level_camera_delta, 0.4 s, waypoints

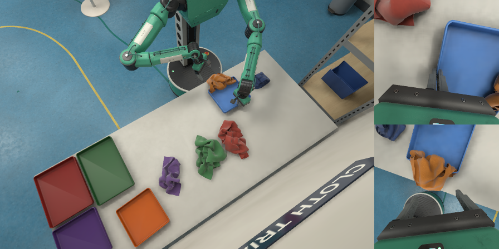R 104 1125 793, 39 92 -6, -49 15 -86, 98. L 325 1205 594, 3 100 -6, -52 6 85, 4. Base. Camera 2015, -1 94 35, 100 1 0

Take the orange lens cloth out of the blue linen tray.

R565499508505542524494 L500501499498500498496 B500500500
